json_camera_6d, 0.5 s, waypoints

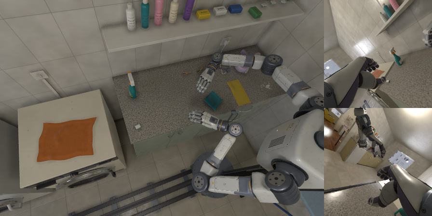R 272 -125 1149, -37 76 54, -33 44 -84, 73, tips 15 4 124, 20 92 125, 4 92 125, -12 93 122, -28 92 108. L 200 60 1000, -58 11 81, 69 59 42, 40, tips 25 -38 125, 21 -93 125, 4 -93 126, -12 -94 122, -28 -95 107. Base. Camera 1196, 10 -42 -90
{"right": {"position": [0.272, -0.125, 1.149], "rotation": [0.870, 0.485, -0.084, -0.326, 0.441, -0.837], "gripper": 0.073, "thumb": [0.015, 0.004, 0.124], "index": [0.020, 0.092, 0.125], "middle": [0.004, 0.092, 0.125], "ring": [-0.012, 0.093, 0.122], "little": [-0.028, 0.092, 0.108]}, "left": {"position": [0.200, 0.060, 1.000], "rotation": [0.429, -0.799, 0.420, 0.691, 0.590, 0.417], "gripper": 0.040, "thumb": [0.025, -0.038, 0.125], "index": [0.021, -0.093, 0.125], "middle": [0.004, -0.093, 0.126], "ring": [-0.012, -0.094, 0.122], "little": [-0.028, -0.095, 0.107]}, "base": [0.000, 0.000, 0.000]}

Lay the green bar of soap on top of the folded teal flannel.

{"right": {"position": [0.389, -0.275, 1.084], "rotation": [0.688, 0.724, 0.051, -0.513, 0.535, -0.671], "gripper": 0.068, "thumb": [0.015, 0.005, 0.124], "index": [0.021, 0.089, 0.125], "middle": [0.004, 0.089, 0.125], "ring": [-0.012, 0.090, 0.122], "little": [-0.028, 0.092, 0.108]}, "left": {"position": [0.201, 0.060, 1.000], "rotation": [0.429, -0.799, 0.421, 0.690, 0.590, 0.418], "gripper": 0.040, "thumb": [0.025, -0.038, 0.125], "index": [0.021, -0.093, 0.125], "middle": [0.004, -0.093, 0.126], "ring": [-0.012, -0.094, 0.122], "little": [-0.028, -0.095, 0.107]}, "base": [0.000, 0.000, 0.000]}
